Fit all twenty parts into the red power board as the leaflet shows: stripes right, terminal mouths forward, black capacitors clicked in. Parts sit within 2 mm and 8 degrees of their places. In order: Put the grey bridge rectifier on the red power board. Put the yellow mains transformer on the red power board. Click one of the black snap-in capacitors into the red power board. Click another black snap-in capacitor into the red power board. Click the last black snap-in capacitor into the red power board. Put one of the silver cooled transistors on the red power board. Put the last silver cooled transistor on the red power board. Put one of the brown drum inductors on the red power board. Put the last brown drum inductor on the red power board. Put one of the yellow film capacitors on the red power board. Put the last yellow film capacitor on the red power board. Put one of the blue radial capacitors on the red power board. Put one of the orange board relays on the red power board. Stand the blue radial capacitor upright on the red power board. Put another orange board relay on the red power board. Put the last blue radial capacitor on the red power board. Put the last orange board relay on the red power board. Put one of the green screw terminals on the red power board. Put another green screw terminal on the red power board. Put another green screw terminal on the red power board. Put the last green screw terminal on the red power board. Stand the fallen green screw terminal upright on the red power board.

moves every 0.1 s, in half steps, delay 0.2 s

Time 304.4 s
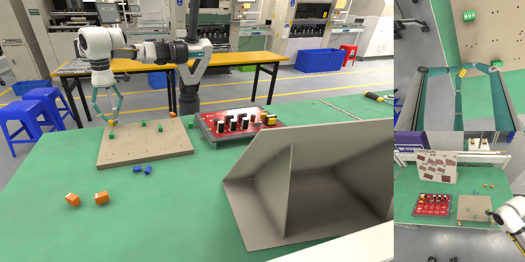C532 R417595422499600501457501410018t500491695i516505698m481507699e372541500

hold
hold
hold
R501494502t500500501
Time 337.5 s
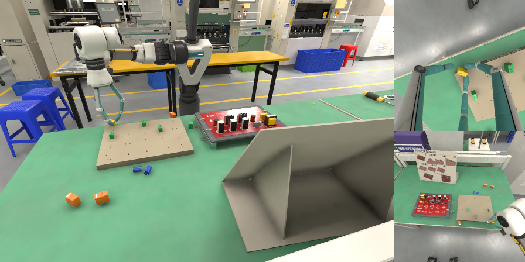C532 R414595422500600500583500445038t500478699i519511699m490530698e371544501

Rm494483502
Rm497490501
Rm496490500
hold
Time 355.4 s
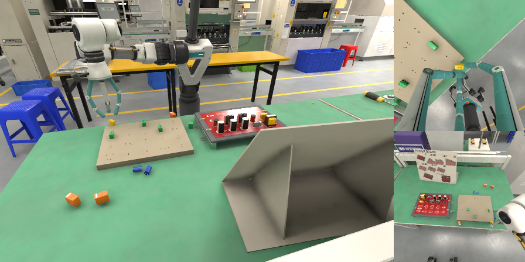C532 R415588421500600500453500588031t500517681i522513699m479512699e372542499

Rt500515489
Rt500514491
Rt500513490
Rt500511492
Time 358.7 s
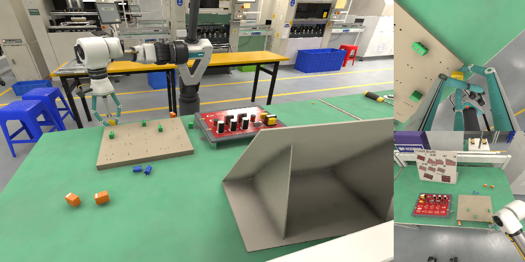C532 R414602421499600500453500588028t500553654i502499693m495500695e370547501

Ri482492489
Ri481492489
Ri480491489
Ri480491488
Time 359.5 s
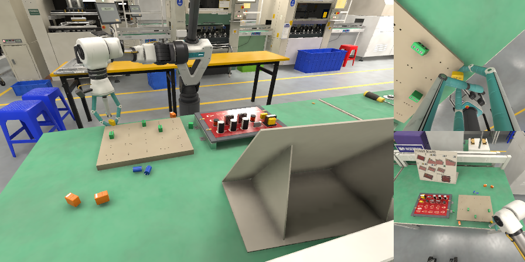C532 R414602421499600500453499588028t500553654i502499693m495500695e370547501

R506476498
R506474498
R507472500
hold
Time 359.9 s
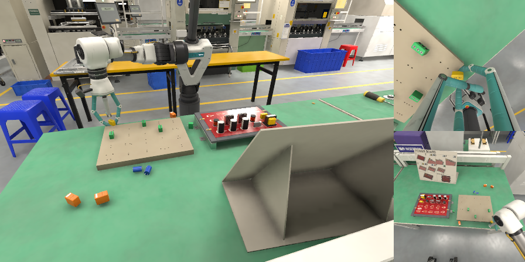C532 R414602421499600500453499588028t500553654i502499693m495500695e370547501

hold
hold
R504472499
R504470499m522491488
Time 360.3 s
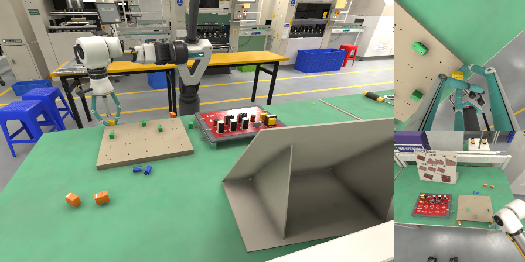C532 R414602421499600501452499588028t500553654i503499693m495501695e371547501

R504466499
R504464499
R506462498
R507462500
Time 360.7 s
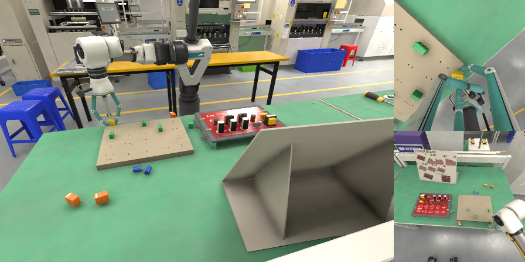C532 R414601421499600501452499588029t500553654i503498694m494501696e370546501

R507460500
R506458498
hold
Ri477491487
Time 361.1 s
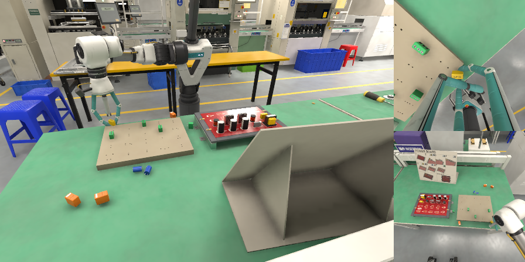C532 R414601421499600501452499588029t500553654i503498695m494501696e371546501

hold
hold
R504468499
R504476499
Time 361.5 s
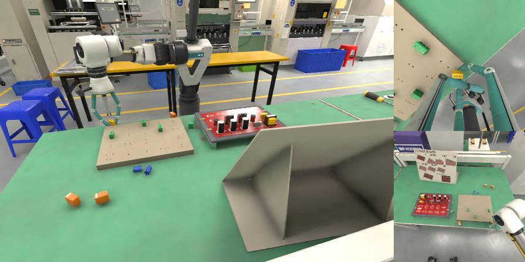C532 R414601421499600501452499588031t500553654i504499696m493502697e371546501

R504482499
R506490498
R506494498
R506496498
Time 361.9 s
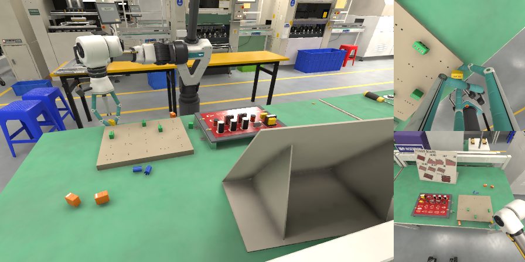C532 R414601421499600500453499588030t500553654i504498695m494502697e370546501

hold
hold
hold
R508492497
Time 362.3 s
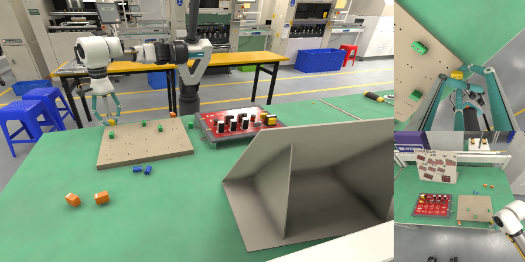C532 R414602421499600500453500588028t500553654i503497694m495501695e370547501

hold
hold
Ri507504503m492507505
Ri516509503m481513505
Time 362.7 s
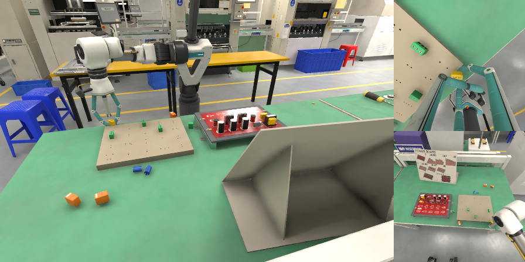C532 R414602421499600500453500588028t500553654i502497693m495501695e370547501

Ri517510504
Ri518508503m487507501
Ri519508502m496502500
Ri512506501
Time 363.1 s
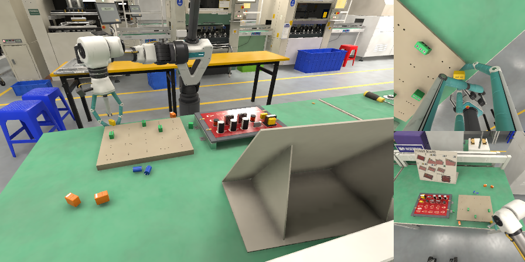C532 R415601420499600500452500588051t500553654i516507697m478513700e371547500

Ri502503501
Ri495501501
Ri494500501
hold
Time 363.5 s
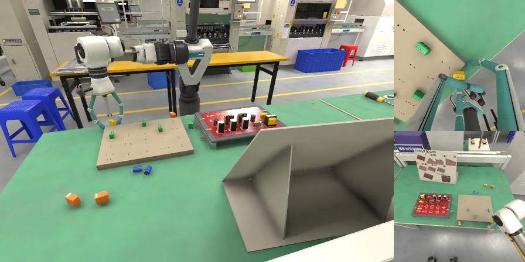C532 R414601420499600500453500588062t500553654i529513699m477514700e371547500

Ri498500500
Ri499500500
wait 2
R502490503
R502482503
R501466502
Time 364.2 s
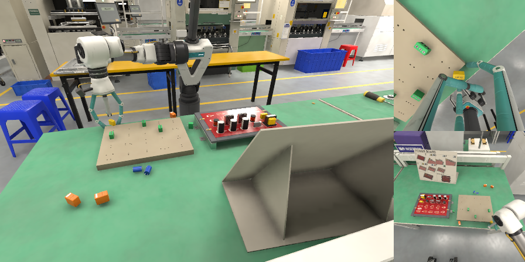C532 R414601421499600500453500588059t500553654i524513699m477514700e371547500

R501450502e509480491
R500436503
R500430503500508500500
R501444502500542500500
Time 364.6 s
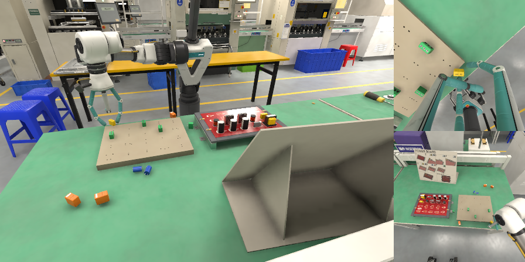C532 R414596420499600499452500588059t500553654i524513699m477514700e371546500

R500464497500584500500
R499484496500620500500
R498492494500638500500e505496494
R499496496500632500500e507492492
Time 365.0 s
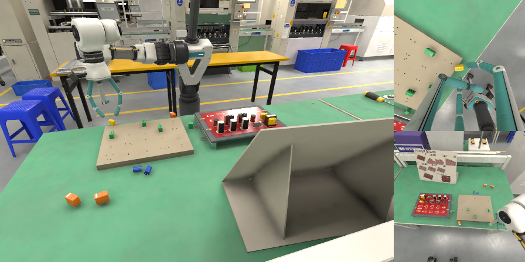C532 R414589420499600500478500597059t500553654i524513699m477514700e372542499

R500496497500614500500
R500496500500576500500
R500496500500542500500
R501496502
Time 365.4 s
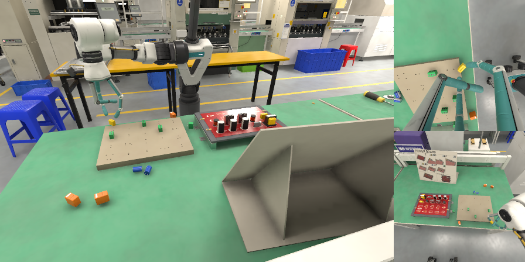C532 R414588419500600500546500589059t500553654i524514699m477514700e373542498

hold
hold
hold
Rt500441541i494497500m506497500
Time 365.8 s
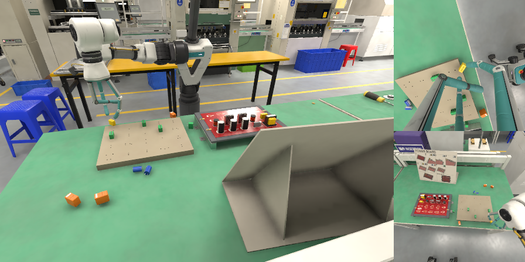C532 R414588419500600500556500583059t500553654i524514699m477514700e373541498

Rt500428544i499499500m501499500
Rt500433533i503502500m497501500
Rt500466508i505503500
hold
hold
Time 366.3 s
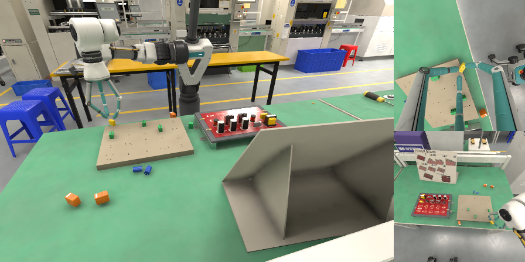C532 R414588419500600500556500583031t500485698i522513699m478513700e373541498

hold
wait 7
R501508502
R500520503
R500530503
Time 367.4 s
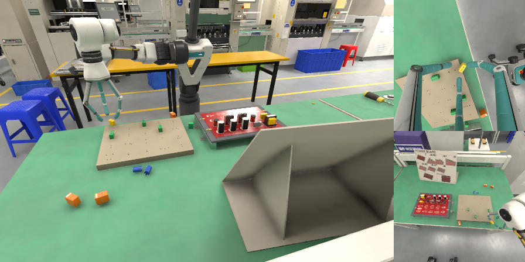C532 R414588419500600500556500583045t500471699i525515699m475514700e373541498

R500530503
R502524503
R502516503
R502508503
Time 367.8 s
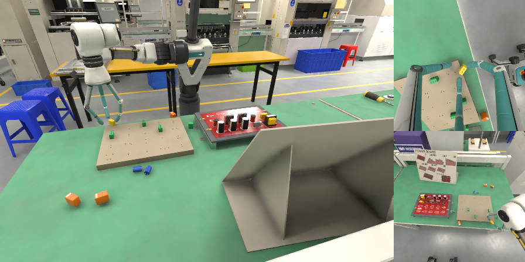C532 R414592419500600500556500583045t500471699i525515699m475514700e373543499

R502504503
hold
hold
hold
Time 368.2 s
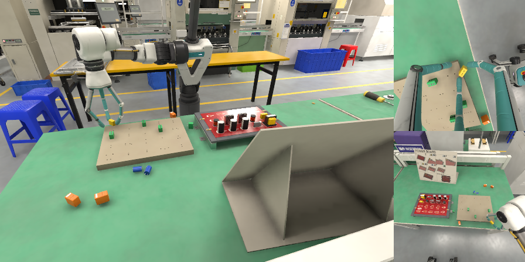C532 R414595419500600500556500583045t500471699i525515699m475514700e372544499

hold
Rt500513500i490494501m511494501
hold
Rt500511500i489494501m512493500
Ri488493499m514492498
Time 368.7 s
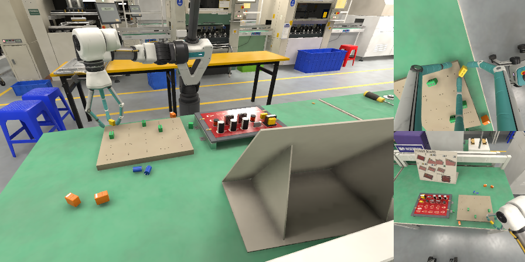C532 R414595419500600500556500583041t500474699i524514700m476513700e372544499

Ri487494499m515493498
Ri485493498
Ri484495497
hold
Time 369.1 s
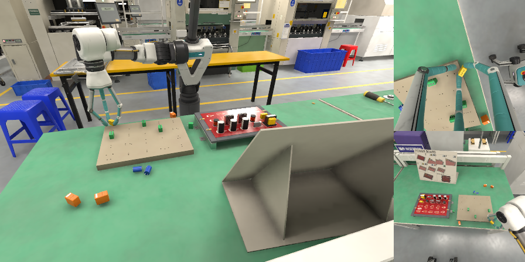C532 R414595419500600500556500583023t500485699i518509702m483508702e372544499

hold
R501498504
R500496507
R499496506500490500500
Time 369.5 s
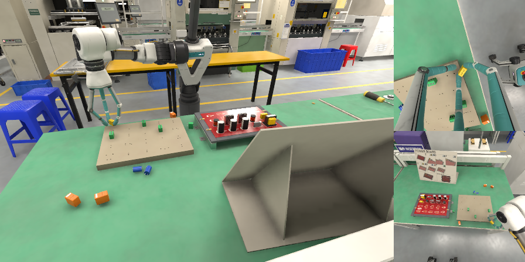C532 R414595419500600501556500583023t500485699i518508703m483507703e372544499

R500496503500480500500
R500496500500472500500
R502496499498470501500
R502496499498470501500
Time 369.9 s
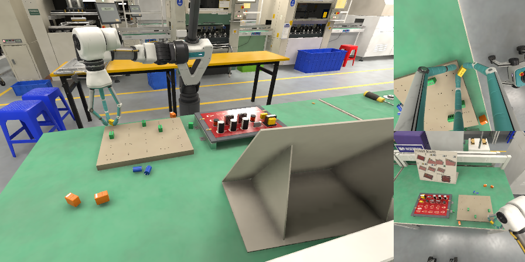C532 R414595419500600501552500585022t500485699i517508703m482506703e372544499

R502496499498470501500
R500496497500470500500e502496499
R500496497499470498500
R500496497499478498500
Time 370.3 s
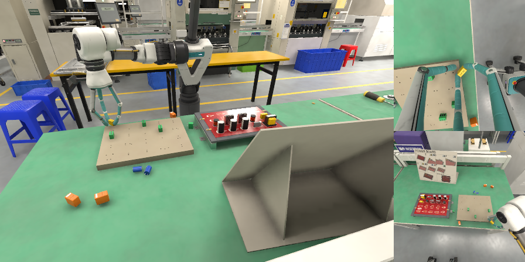C532 R414595419499600500537500593022t500485699i516510704m482505703e372544499

hold
hold
hold
hold
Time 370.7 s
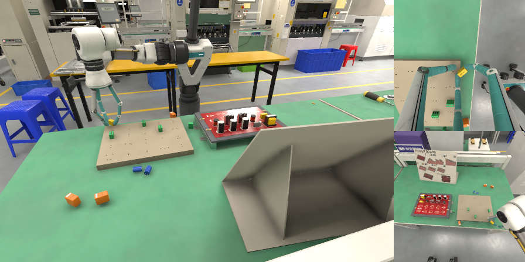C532 R414595419500600500525500597023t500485699i515513704m482504703e372544499

R501496502500514500500
R501496504500528500500
R501496504500538500500
R502496506498542501500
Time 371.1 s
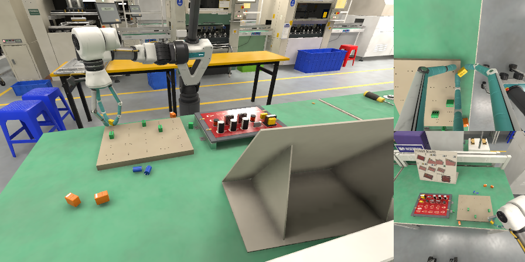C532 R414595419500600500525500597023t500485699i516513704m482504703e372544499

R502496506498542501500
R502496506500538500500
R501496504502528503500
R501496504505516506500
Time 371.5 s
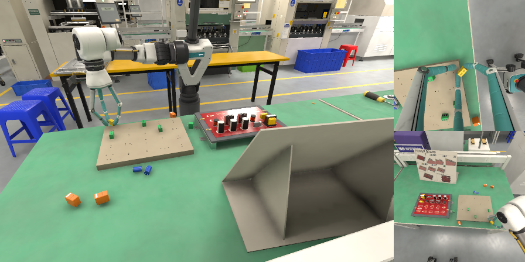C532 R414595419500600500545500589022t500485699i517509704m483505703e372544499

R500494503505506511500
R498494504505502511500
R496494505506500508500
R496494508505500506500
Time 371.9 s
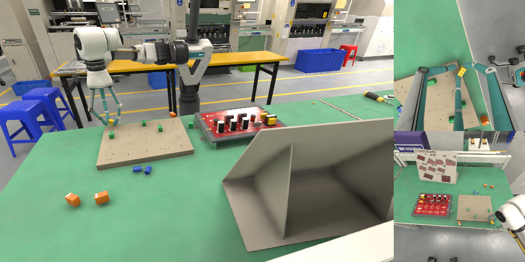C532 R414595419497600502556500583022t500485699i517506703m482506703e373543498

R496494508505500506500
R496494508505500506500
hold
hold
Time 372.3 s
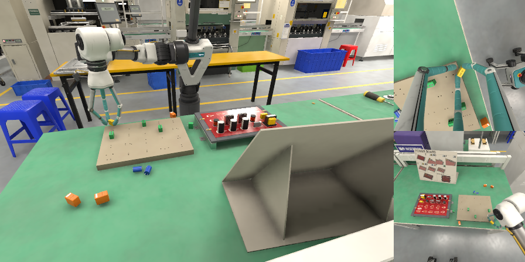C532 R413594420493600504556500583022t500485699i514506703m479506704e374543496

Ri491497497m520498495
Ri492498497
hold
hold
